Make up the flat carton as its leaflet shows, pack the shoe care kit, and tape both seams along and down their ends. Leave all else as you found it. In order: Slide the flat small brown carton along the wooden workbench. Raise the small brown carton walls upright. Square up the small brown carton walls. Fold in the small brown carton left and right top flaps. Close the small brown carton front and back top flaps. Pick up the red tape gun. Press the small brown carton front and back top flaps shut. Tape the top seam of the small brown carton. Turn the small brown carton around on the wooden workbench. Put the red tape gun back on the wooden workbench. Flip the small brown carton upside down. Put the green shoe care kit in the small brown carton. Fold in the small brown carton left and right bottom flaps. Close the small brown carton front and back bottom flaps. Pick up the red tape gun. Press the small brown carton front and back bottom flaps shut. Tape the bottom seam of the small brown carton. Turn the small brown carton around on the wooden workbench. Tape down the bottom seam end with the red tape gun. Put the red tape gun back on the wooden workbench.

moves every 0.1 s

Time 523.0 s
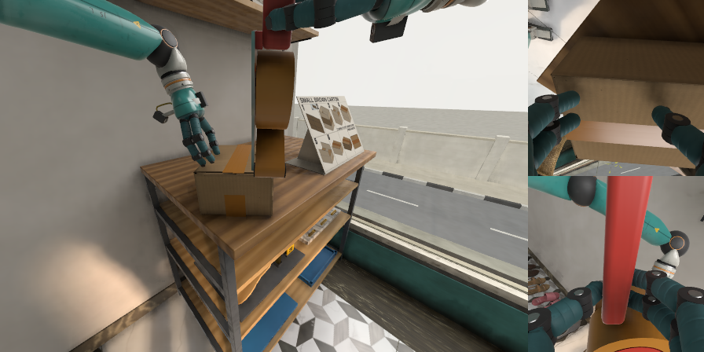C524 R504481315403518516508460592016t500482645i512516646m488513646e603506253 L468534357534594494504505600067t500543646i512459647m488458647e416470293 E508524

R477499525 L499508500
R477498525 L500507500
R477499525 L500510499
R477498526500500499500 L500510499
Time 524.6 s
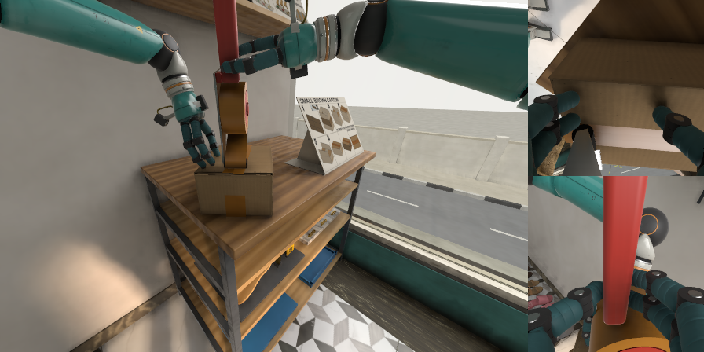C524 R486488344403519514507465593016t500482645i512516646m488514646e574498272 L468535357534594494504505600068t500543645i512459646m488458647e417471294 E508524

R500505490502500500500
R500504494
R501504499500500499500
hold
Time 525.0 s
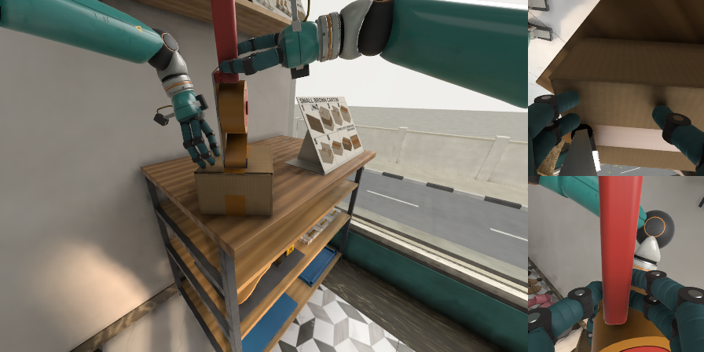C524 R486488341403519515507463593016t500482645i512516646m488514646e576501271 L468535357534594494504505600068t500543646i512458647m488458647e416471294 E508524

Li500499501
hold
R500504496499501500500
R500505490500501501500
R500505484503501501500
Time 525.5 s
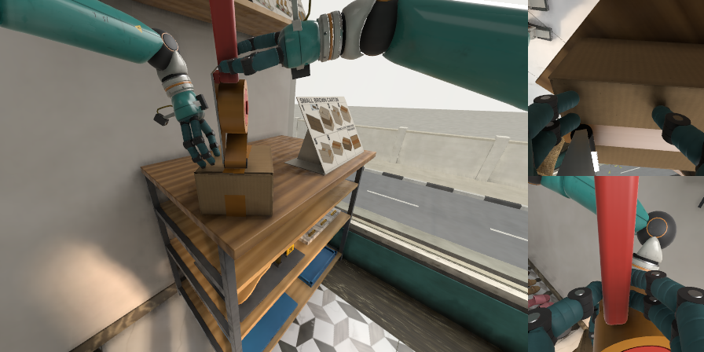C524 R486488339403518516508462592015t500482645i512515646m488514646e578503269 L468535357534594494503505600068t500543646i512458646m488458647e416471294 E508524

R500505480506501500500
R499505478508500500500
R499505477509500500500e515512488
R500506478510500500500
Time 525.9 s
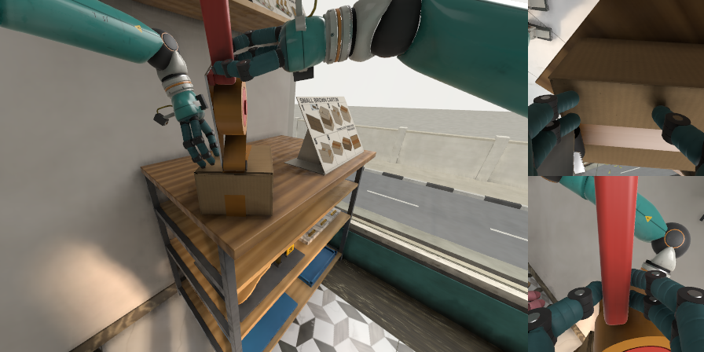C524 R486489331403516518509453588015t500482645i512515646m488514646e584508264 L468535357534594494503505600068t500543646i512458646m488458647e416471294 E508524

R500508479511500500500 Lt500502500
R500510479512500500500
R499510479512500500500
R499510479512500500500 Li500499502
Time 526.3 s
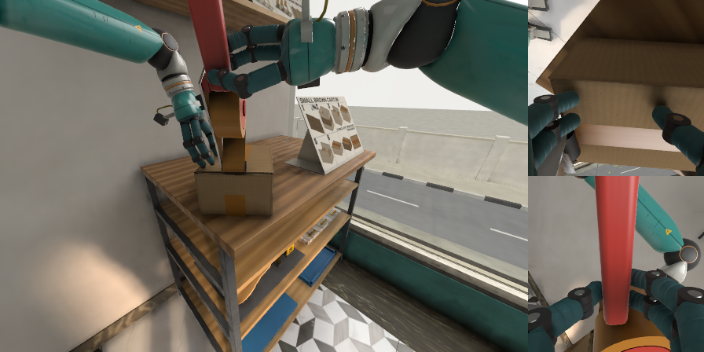C524 R485493320403512522509436576015t500482645i512515646m488514646e589515257 L468535357534594494503505600068t500543646i512458646m488458647e416471294 E508524

R499510479512500500500
R499512481512499500500
R499515482513499501500 Li500498501
R499517483513500501500
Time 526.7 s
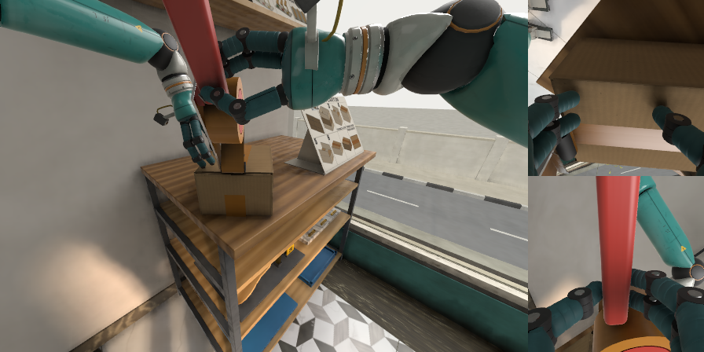C524 R485498311403508524509422562015t500482645i512515646m488514646e591523250 L468535357534594494504505600068t500543646i512459647m488458647e417471294 E508524

R499517483512500500500
R499517484512500500500
R500518484513500500500
R500517484513500500500
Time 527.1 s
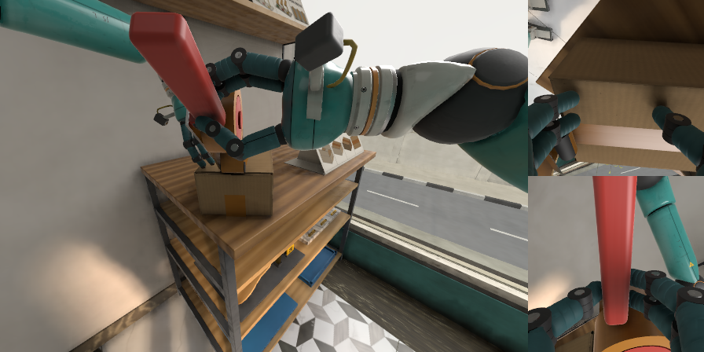C524 R485505303403503525509411545015t500482645i512515646m488514646e592530241 L468535357534594494504505600068t500543645i512458647m488458647e416471294 E508524

R499516484512500500500
R498517483512500500500
R499518484513500500500
R500519489513500500500
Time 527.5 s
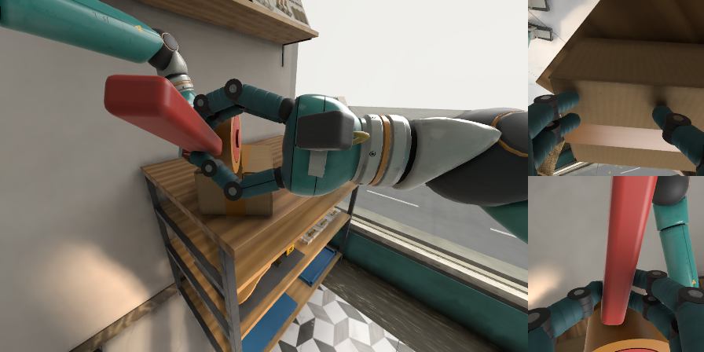C524 R484513296403499526508404528016t500482645i512516646m488513646e591537231 L468535357534594494504505600068t500543645i512458647m488458647e416471294 E508524

R500518493513500500500t500526487i500477489m500482492
R499520496513500500500 Lt500502500
R499521496513500500500
R499521496513500500500 Li500497501
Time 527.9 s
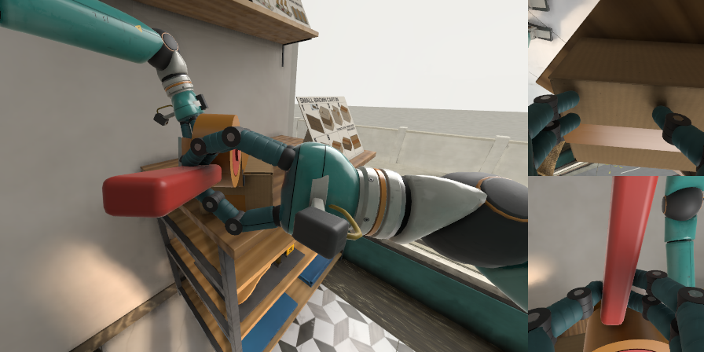C524 R484521293403495525508401510016t500482645i512516646m488513646e587543223 L468535357534594494504505600068t500543645i512458647m488458647e416471294 E508524

R500521497513500500500
R500521497513500500500
R501521497514500499500
R501522497514500499500
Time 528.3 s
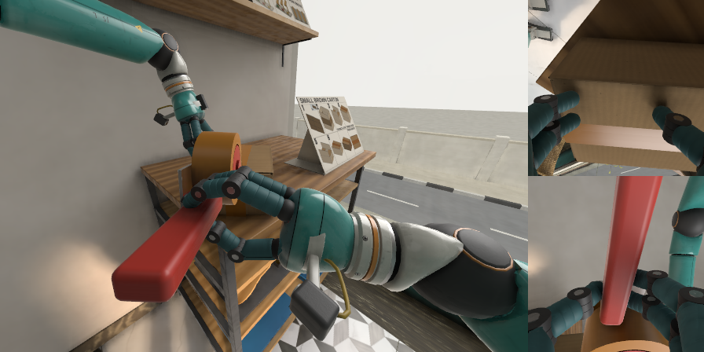C524 R484530290403490524508401492016t500482645i512517646m488513646e581548215 L468535357534594494504505600068t500543645i512458646m488458647e416471294 E508524

R500521498513501500500
R499521498513501500500
R499519498513501499500
R500511500509500499500
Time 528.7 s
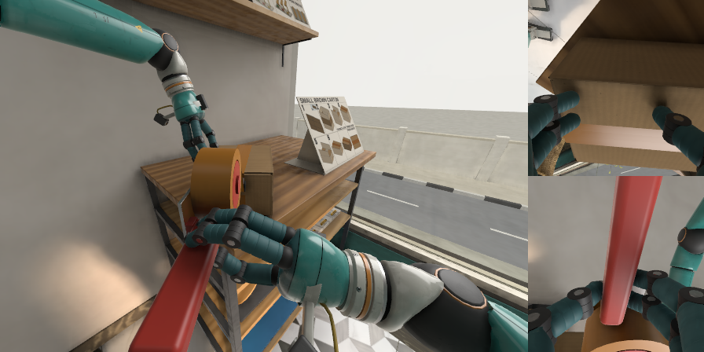C524 R484539288403487523507403476016t500482645i512517646m488513646e575551209 L468535357534594494504505600068t500543645i512458646m488458647e416471294 E508524

R500503501
hold
hold
R500502502502499499500
R501504503503499499500
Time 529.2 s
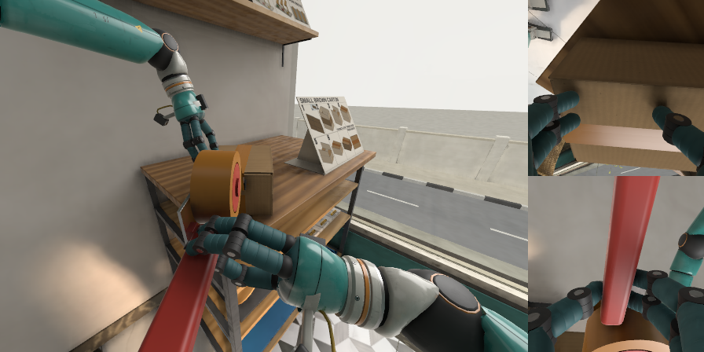C524 R484541288403487522507404472016t500482645i512517646m488513646e574552209 L468535357534594494504505600068t500543645i512458646m488458647e416471294 E508524

R501505504503499498500
R501506505503499498500
R501507505
R501507505 Li500496501
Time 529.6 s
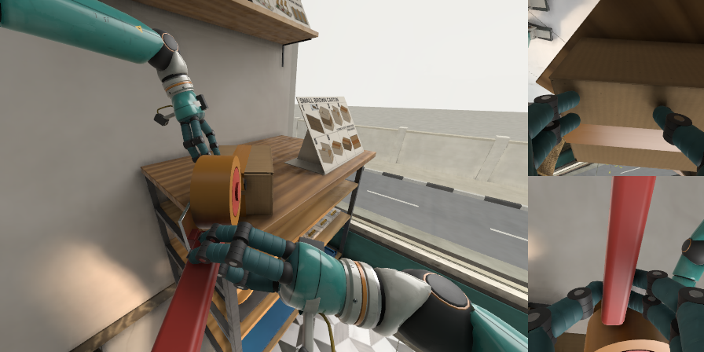C524 R484544288403488519505405470016t500482644i512516646m488513646e574552210 L468535357534594494503505600068t500544645i512459646m488458647e416471294 E508524

R501508505
R501508505500500500500 Lt500501501
R501508505
R500508505e501499503 Li500495502
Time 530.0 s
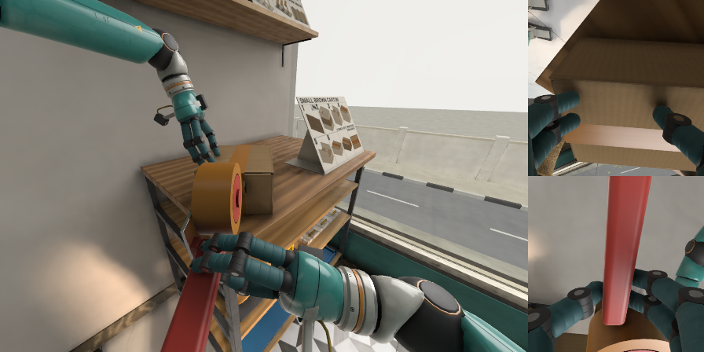C524 R484547288403488519506405470016t500482644i512516646m488513646e573552210 L468535358534594494503505600068t500543646i512459646m488458647e416471294 E508524

R500508505
R501508505 Lt500501500
R501508505
R501508505
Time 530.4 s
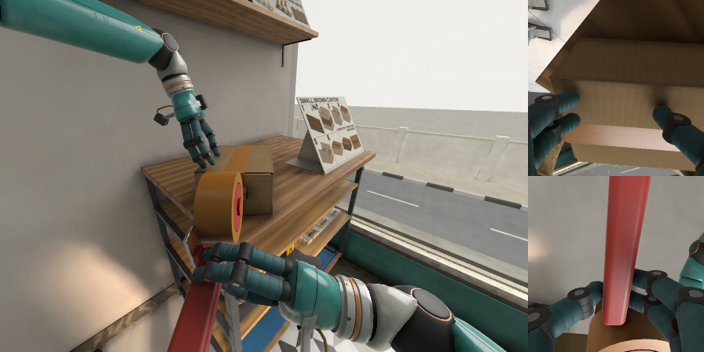C524 R484551288403488519506405470016t500482644i512516646m488513646e572552210 L468535357534594494503505600068t500544646i512459647m488458647e416471294 E508524

R501508505
R501508506 Li500494501
Lt500500499
hold
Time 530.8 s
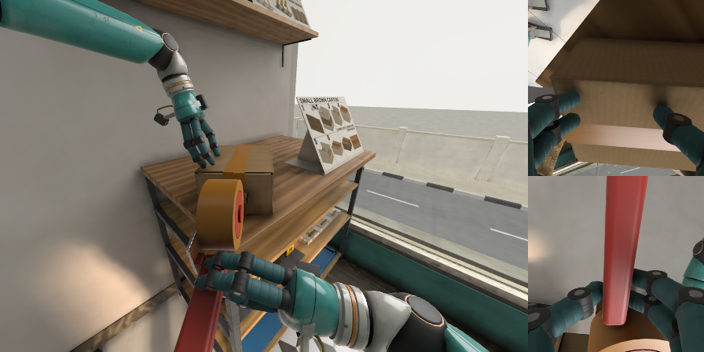C524 R484554289403488519506405470016t500482644i512516646m488514646e571552210 L468535358534594494503505600068t500544646i512459647m488458647e417471294 E508524

Lt500499500
Li500493501
R500500504
R500501504
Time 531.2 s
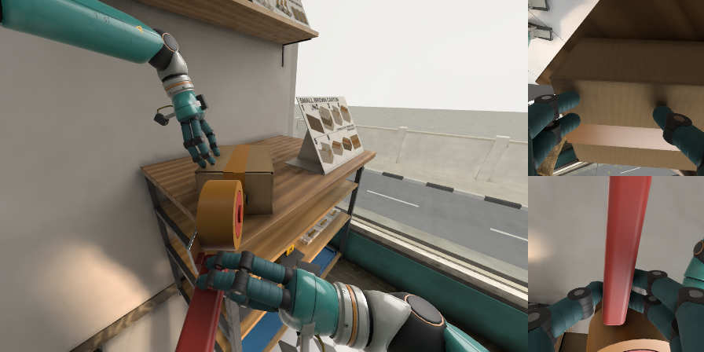C524 R484554289403488519506405470016t500482644i512516646m488513646e571552210 L468535358534594494503505600068t500543645i512459647m488458647e417471294 E508524

R500500504499500500500
R500490503493499500500 Li500493501
R500478503488498500500
R501470502485498500500
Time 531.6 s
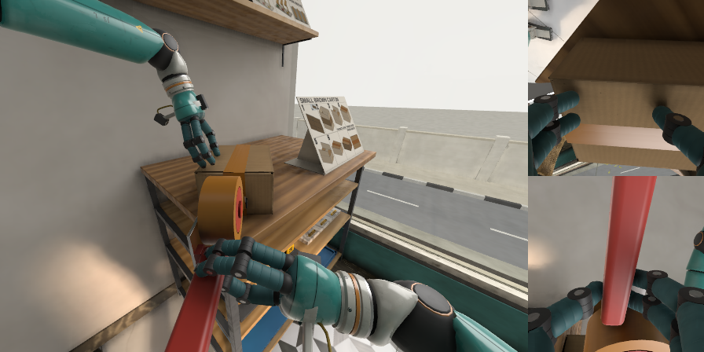C524 R485549289402490519506402482016t500482644i512516646m488513646e574551211 L468535358534594494503505600068t500543645i512458646m488458647e417471294 E508524

R501469501485498500500
R500471504485498500500
R500474508485499501500
R500475511484500501500e517488521
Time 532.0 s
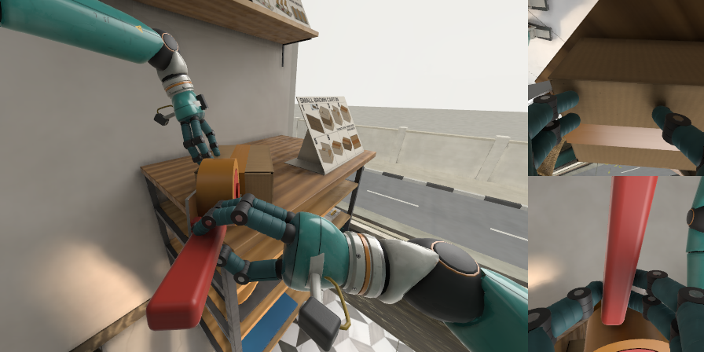C524 R485537291402494520507401507016t500482644i512516646m488513646e581548216 L468535358534594494503505600068t500543645i512458646m488458647e417471294 E508524

R500474512484500501500 Lt500500501
R501474512485500500500
R500474512485500500500
R500474512484500500500
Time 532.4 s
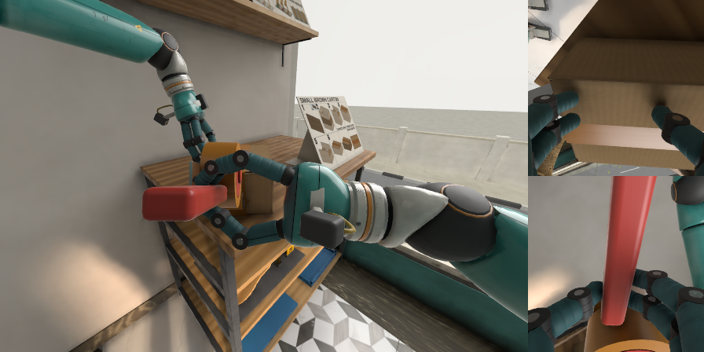C524 R485526296402499520507405532016t500482644i512516646m488513646e589541227 L468534358534594495503505600068t500543646i512458646m488458647e416471294 E508524

R500476512484500501500
R501478511486499501500
R501481511488499500500 Lt500501500
R502482511489500500500
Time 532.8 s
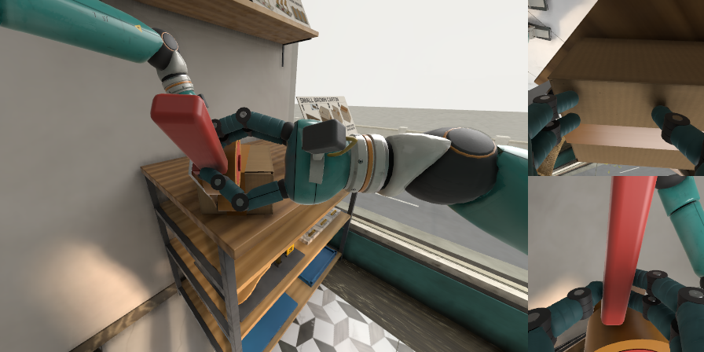C524 R485517301402503519507415552016t500482644i512516646m488513646e593533236 L468534358534594495503505600068t500542646i512458646m488458647e416471294 E508524

R502483510489500500500
R502484510489500500500
R504483509489500500500 Lt500501500
R509480505489500500500
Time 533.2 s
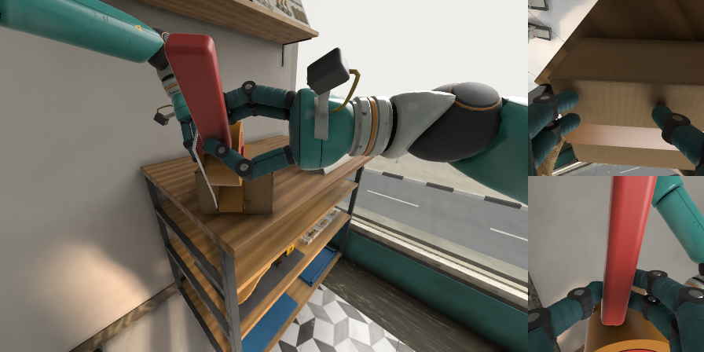C524 R487510304402507518507425566016t500482644i512516646m488513646e595526243 L468534358534594494503505600068t500543646i512458646m488458647e416471294 E508524

R514476500488500500500e518477507
R517473498488500501500
R517472498488500501500 Lt500502500
R518473498488500500500
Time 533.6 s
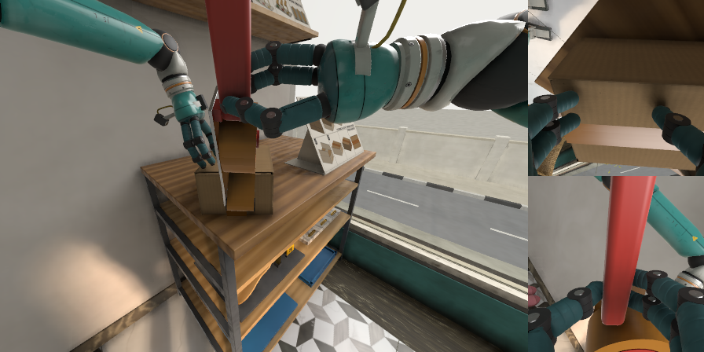C524 R494499303402509517508440580016t500482644i512516646m488513646e603517245 L468535358534594494503505600068t500543645i512458646m488458647e417471294 E508524

R519474499488500500500 L500509498
R522475504490501500500 L500501498
R523476510492502500500 L499490499
R525474512493502501500 L500476500
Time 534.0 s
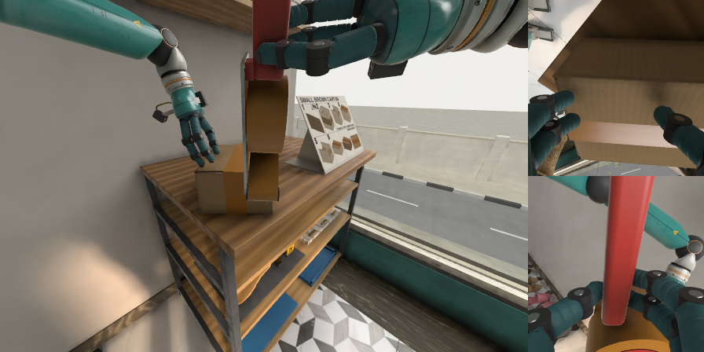C524 R504488305402512517510453588016t500482644i512516646m488513646e610508245 L468531357534594494504505600072t500544646i512453648m488458647e416470293 E508524

R525474512494502501500 L501468499501501500500t500497500i500502500m500502500
R526476512494503501500 L498477492501507501500t500491500i500509499m500506500
R525477513493503500500e511479500 L493489487502514502500t500499500i500503499m500499500
R525476513493503500500 L491494484503517502500t500501500i500499499m500498500
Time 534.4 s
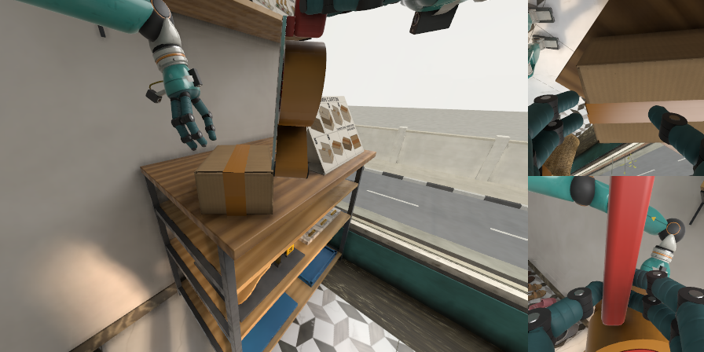C524 R515477311403513520513462592016t500482644i512516646m488513646e614500245 L466523353531595492517502598064t500540646i512457647m488460647e413464292 E508524

R524477512493503501500 L491494483503517502500t500504500i500500499
R520484506495503501500 L491493481503517502500i500501500
R514491502498503500500 L492493481503517502500i500502500
R511495500499503500500 L492493482503517502500
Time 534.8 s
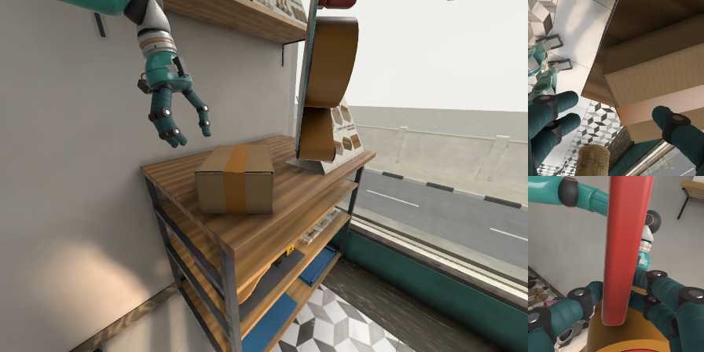C524 R523471313404514523518469593016t500482644i512516646m488513646e618494244 L462519345526596490542498591068t500543646i512458646m488459647e406461289 E508524

R511495500499504500500 L492494482503517502500
R512495499499504500500 L491494482503517502500
R511495499499504500500 L492493482503517502500
R511495499498504500500 L492492483503517502500
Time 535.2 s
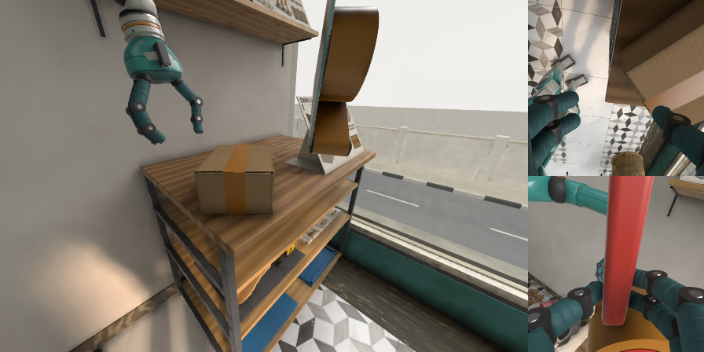C524 R528468313405515528523471593016t500482644i512516646m488513646e621492241 L459516338520597490564495577068t500543646i512458646m488459647e400458286 E508524

R511495499498504499500 L492492483502517503500
R511495499499503499500 L492493483502517503500
R511494499499503500500 L492493483503517502500
R510494499499504500500 L491494483503517502500
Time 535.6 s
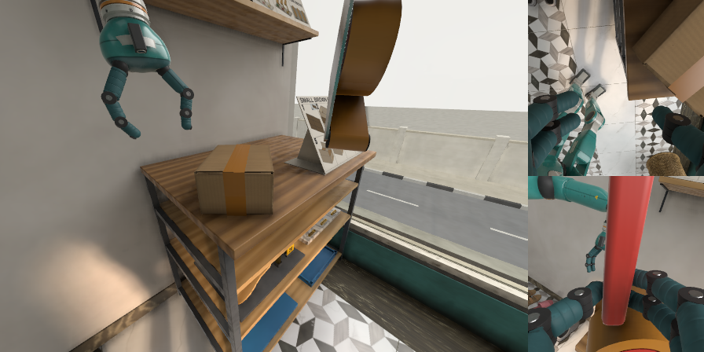C524 R533466312407516533528473592016t500482644i512516646m488513646e624489237 L455512330514598490581494558068t500543646i512458646m488459647e395456283 E508524

R510494499499504500500 L492493483503517502500
R511494499499504500500 L492493483503517502500
R511495499499504500500 L492492483503516502500e490491490
R511495499499503500500 L492492482503516503500
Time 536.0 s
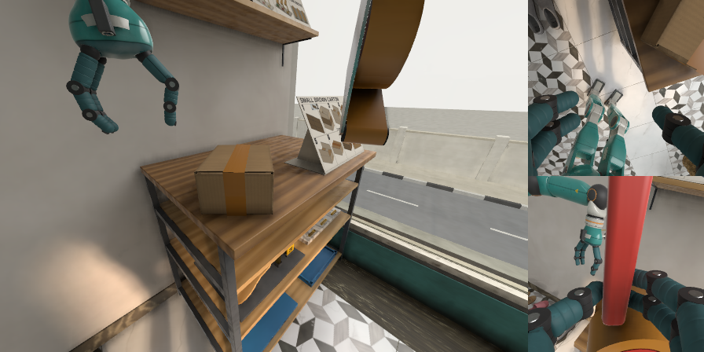C524 R537464312409517538534475591016t500482644i512516646m488513646e627486233 L451509323509599492593495536068t500543646i512458646m488459647e390453279 E508524

R511495499499503500500 L492492481503517503500
R510495500499504499500 L492493482503517502500
R510493500499504499500e506487491 L491493483503517502500
R510493499499504500500 L491493483503517502500
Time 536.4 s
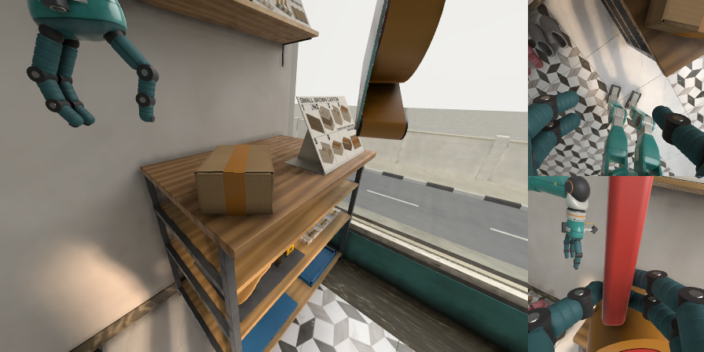C524 R542462312412519543538477589016t500482644i512516646m488513646e629482229 L447506315503600496599497510068t500543646i512458646m488459647e386450274 E508524

R510494499499504500500 L491493482503517502500
R510495499498504500500 L491493482503517502500
R510494499499503500500 L491493483502516502500
L494496489501510502500
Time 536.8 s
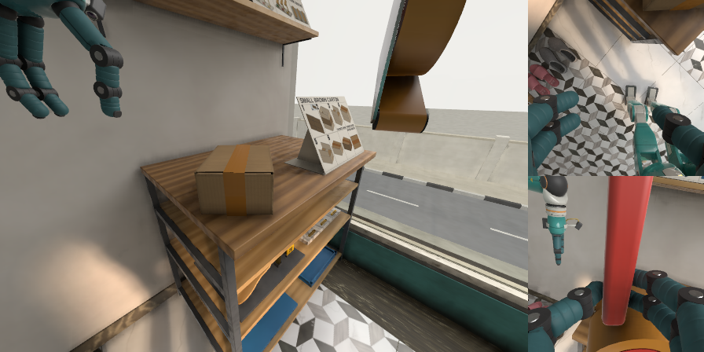C524 R546459311414519547543479588016t500482644i512516646m488513646e631479225 L443503308500600500599500486068t500543646i512458646m488459647e381448268 E508524

R502499500500501500500
hold
hold
hold
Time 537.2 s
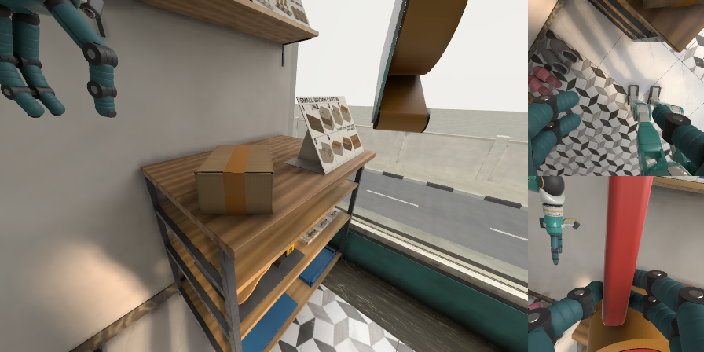C524 R546459312414519547543479588016t500482644i512516646m488513646e631478225 L443503308499600500599501485068t500543646i512458646m488459647e380448268 E508524

R500499499
R502497500499501499500e502490497
R505495500498502499500e504479493
R509492500497504499500e505471488
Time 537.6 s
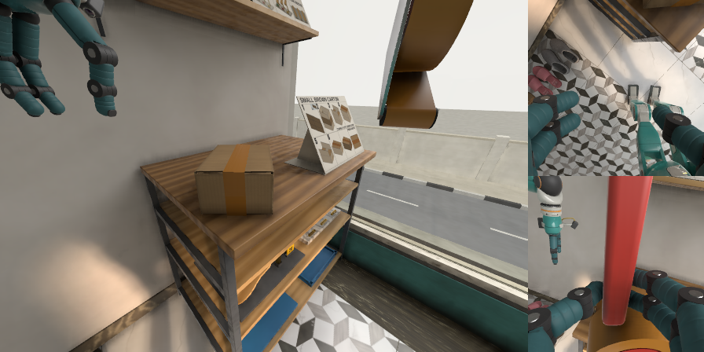C524 R548458312415521548545481587016t500482644i512516646m488513646e632474223 L443503308499600500599501485068t500543646i512458646m488459647e380448268 E508524

R515490500496507499500e505466482
R521485500496509498500e503461476
R528484500496511498500e501459472
R533481498496512499500e500461468
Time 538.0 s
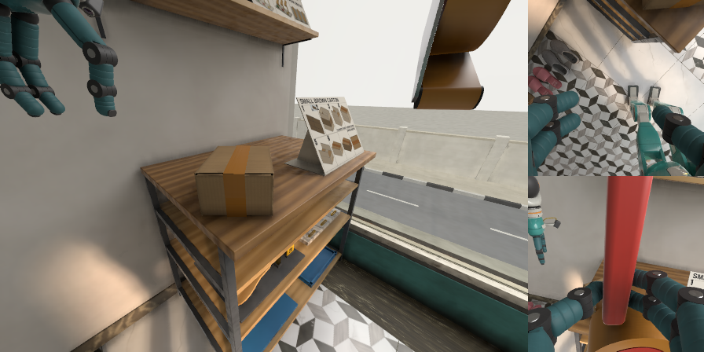C524 R558453312423526559557485581016t500482644i512516646m488514646e633458214 L443503308499600500599501485068t500543646i512458646m488459647e380448267 E508524

R536486498495512499500e499469470
R534480496497512499500
R530481494498511500500e497482475
R526489495497509500500 L500502499
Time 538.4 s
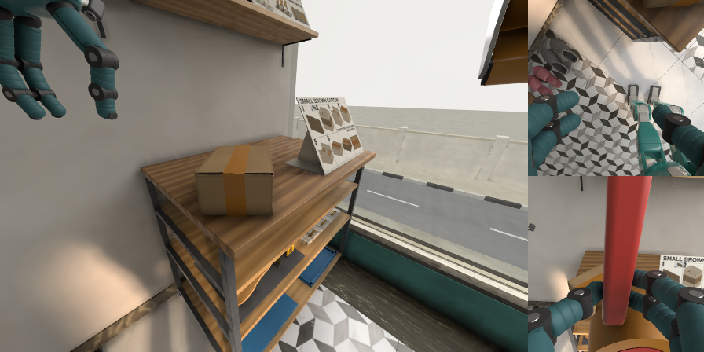C524 R572446310434530569570490571016t500482644i512516646m488514646e633447202 L443503308499600500599501485068t500543646i512458646m488459647e380448268 E508524

R520489495498507500500
R513490496
R506497498500502500500
hold
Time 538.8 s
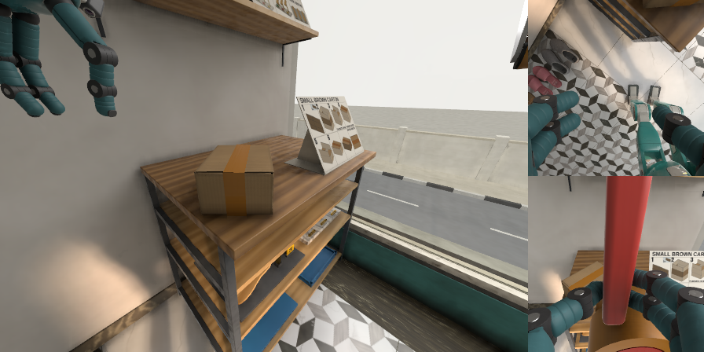C524 R577443309438531572574491567016t500482644i512516646m488514646e632445197 L443503308499600500599501485068t500543646i512458646m488459647e380448268 E508524

hold
hold
B500499501
B501498503
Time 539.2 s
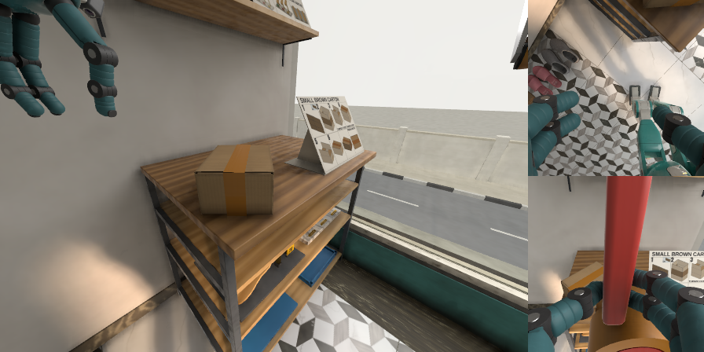C524 R577443309438531572574491567016t500482644i512516646m488514646e632445197 L443503308499600500599501485068t500543646i512458646m488459647e380448268 E508524

B502496505
R500499500 B502494508
B503491510
B504489513
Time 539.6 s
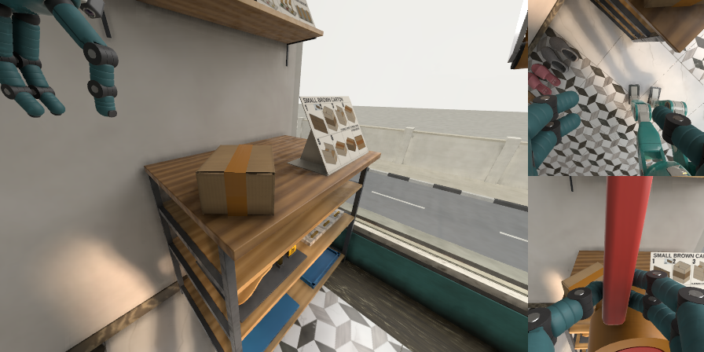C524 R577443309438531572574491567016t500482644i512516646m488514646e631445196 L443503308499600500599501485068t500543646i512458646m488459647e380448268 E508524

B504487515
B505486518
B506484520
B507481523
